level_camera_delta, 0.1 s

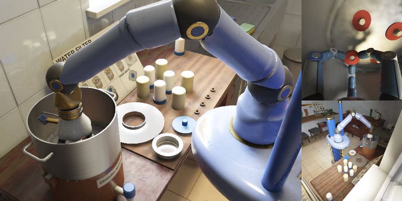R -201 621 538, 2 100 -7, 72 3 70, 32, tips 0 -25 132, 22 12 132, -20 12 132. Base. Camera 805, -1 62 79, 100 1 0

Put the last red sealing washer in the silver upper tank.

R500502500500500500485t500503499i495498498m503498498 B500500500
